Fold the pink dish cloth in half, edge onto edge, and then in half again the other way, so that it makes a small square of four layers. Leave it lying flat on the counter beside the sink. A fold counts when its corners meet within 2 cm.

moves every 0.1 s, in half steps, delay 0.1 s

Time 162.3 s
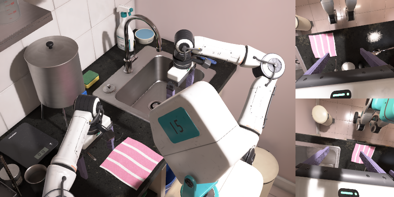C543 R528726485500600500445500417128e600680478 L456738425500600500445500417128e446683351

hold
L491500488
L478500466
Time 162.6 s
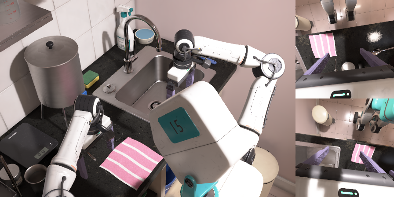C543 R528726485500600500445500417128e600680478 L455738424500600500445500417128e445683350

L462500441
L446500421
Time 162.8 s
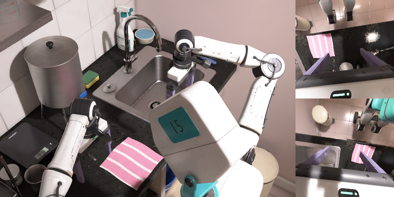C543 R528726485500600500445500417128e600680478 L451738417500600500445500417128e442684344

L439500410
L441500410e477508411
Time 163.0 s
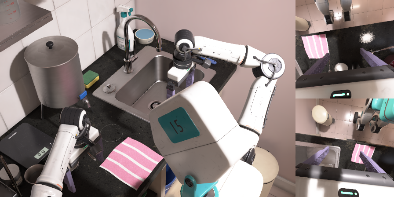C543 R528726485500600500445500417128e600680478 L444738407500600501445500417128e438686333

L452498427
L469498452
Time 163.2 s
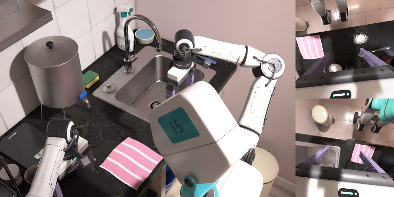C543 R528726485500600500445500417128e600680478 L439738399500600501445501417128e436686325

L484500475
L493502491
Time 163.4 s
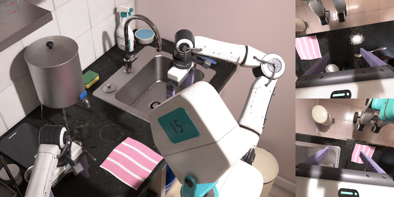C543 R528726485500600500445500417128e600680478 L437738396500600501445501417128e436687322

hold
L500500500
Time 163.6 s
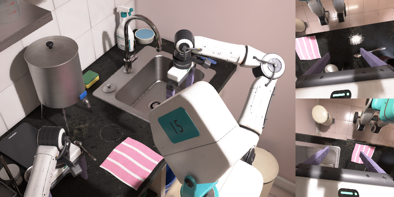C543 R528726485500600500445500417128e600680478 L437738395500600500445500417128e436687322

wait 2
R503502503500504500500
R506504507499510502500
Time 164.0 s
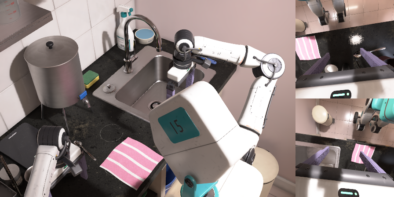C543 R528726485500600500444500417128e600681478 L437738395500600500445500417128e436687322

R511506510497514503500
R515510512496520505500e522516499
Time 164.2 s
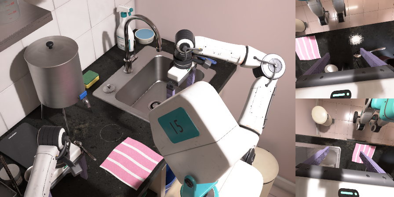C543 R529726486499600500440499420128e602682479 L437738395500600500445500417128e436687322

R516514514495526507500e526520499
R518518515493528506500e527526501
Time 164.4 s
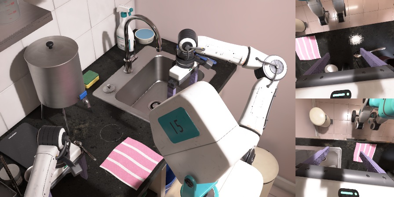C543 R531728488497600498434496425128e605685478 L437738395500600500445500417128e436687322

R519522518492532505500e528532504
R519528518489538507500e530540505
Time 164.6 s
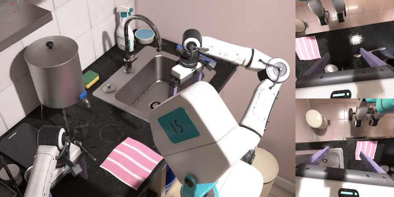C543 R533730490494600496426492433128e608688479 L437738395500600500445500417128e436687322

R516534514488540509500e530546505
R511538510486540508500e525550507
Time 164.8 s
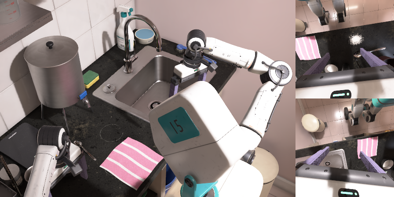C543 R535733492490599492417487446128e612694479 L437738395500600500445500417128e436687322

R504542506483540506500e519556511
R497548501480540503500e514560514
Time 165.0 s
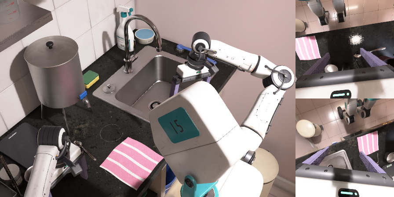C543 R536738492485598488410481461128e614700481 L437738395500600500445500417128e436687322

R489552496478540502500e505562517
R478552490478538502500e500566517
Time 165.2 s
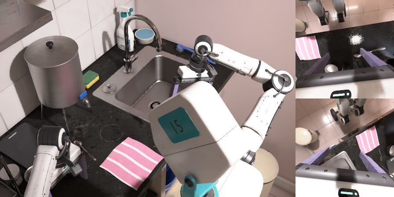C543 R535743492481597483405477477128e615708483 L437738395500600500445500417128e436687322

R468552482478534501500e488564521
R459550472477530498500e478562526
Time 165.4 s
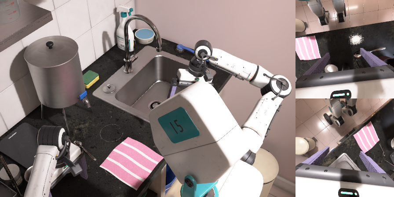C543 R532749491477595477403475493128e614715485 L437738395500600500445500417128e436687322

R449546464478528496500e465560526
R441540457479526492500e455554528 Le500500500
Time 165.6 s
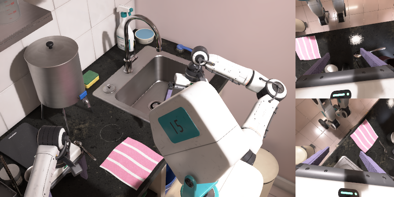C543 R527755488475593472403476507128e610722488 L437738395500600500445500417128e436687322

R436534453482522491500e447546529
R434528448486520491500e441532527
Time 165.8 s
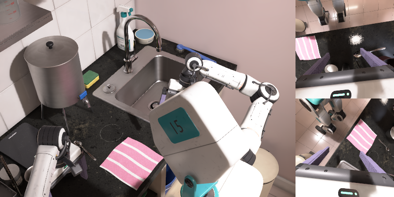C543 R521759483475591467404480518128e604727491 L437738395500600500445500417128e436687322

R438526443490518488500e435520525
R440518442495516485500e432510524
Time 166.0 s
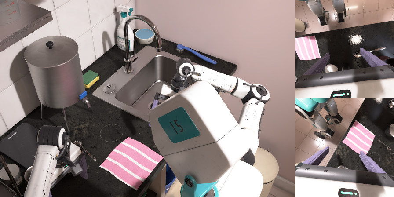C543 R513762476477591464404486526128e596730494 L437738395500600500445500417128e436687322

R444514443497514484500e430498521
R450514445501512485500e430490517
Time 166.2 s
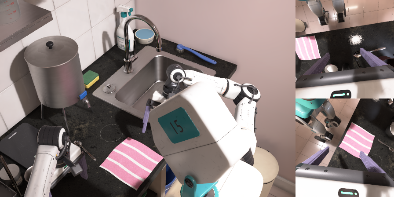C543 R507764470481591464405492531128e588729496 L437738395500600500445500417128e436687322

R457512450507512486500e431482513
R463510455512514485500e435472510
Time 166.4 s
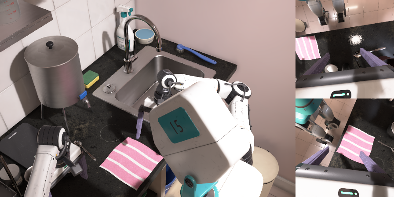C543 R501766464485593466407498536128e579728498 L437738395500600500445500417128e436687322

R470508461514514486500e438466505 Le500500500
R476506468515512488500e444464501
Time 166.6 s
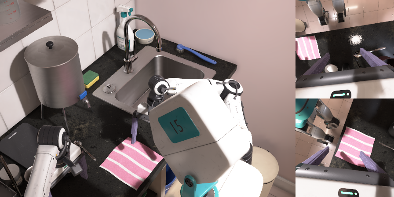C543 R498767459489595472409501541128e572724498 L437738395500600500445500417128e436687322

R481506476517512489500e451462499
R485506484518514492500e457458495
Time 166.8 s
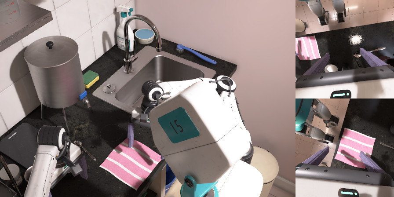C543 R495767456492597478411503545128e566719498 L437738395500600500445500417128e436687322

R489506490517514494500e464460493
R494504493517512494500e469464493
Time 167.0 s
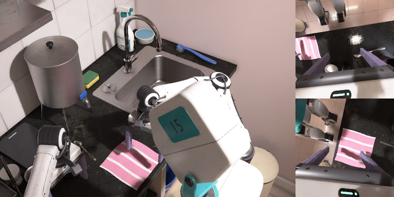C543 R494768454495599486414502550128e562715497 L437738395500600500445500417128e436687322

R495502496517510495500e472460490
R496502500514508497500
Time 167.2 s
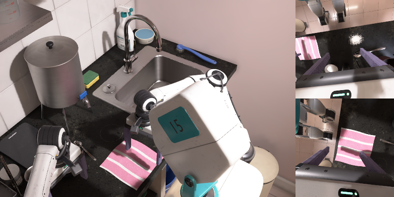C543 R493769453497600493416501554128e559710496 L437738395500600500445500417128e436687322

R497502503511508498500e486476493
R499502504509506499500
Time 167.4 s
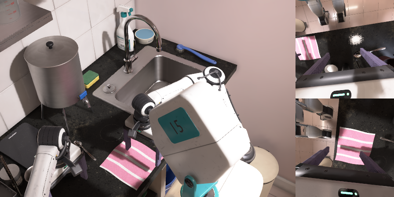C543 R492769454498600498418499557128e557708495 L437738395500600500445500417128e436687322

R497500501504504500500
hold
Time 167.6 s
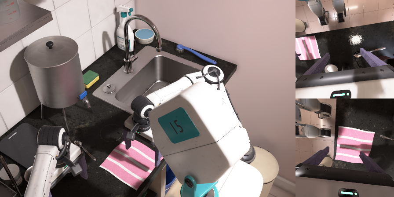C543 R492769454498600501419498559128e556707495 L437738395500600500445500417128e436687322

R500500500
hold
